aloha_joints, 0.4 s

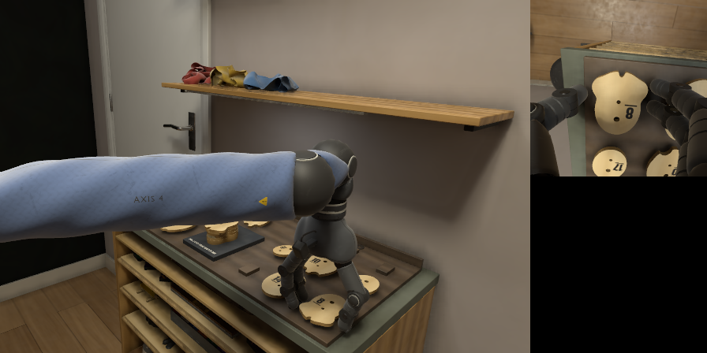R joints 28 20 40 62 -40 -96 -80, 751 -760 35, 2 -1 -100, 22 97 -1, 78, tips 0 -51 177, 15 49 178, -15 49 178. Torso joints 946. Base. Camera 193 -953 441, 83 47 -28, 50 -86 4
[0.494, 0.357, 0.692, 1.074, -0.707, -1.670, -1.405, 0.51, 0.000, -0.051, 0.177, 0.015, 0.049, 0.178, -0.015, 0.049, 0.178, 0.946, 0.000, 0.000, 0.000]

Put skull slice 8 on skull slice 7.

[0.494, 0.356, 0.694, 1.073, -0.708, -1.670, -1.405, 0.46, 0.000, -0.047, 0.177, 0.015, 0.045, 0.178, -0.015, 0.045, 0.178, 0.946, 0.000, 0.000, 0.000]
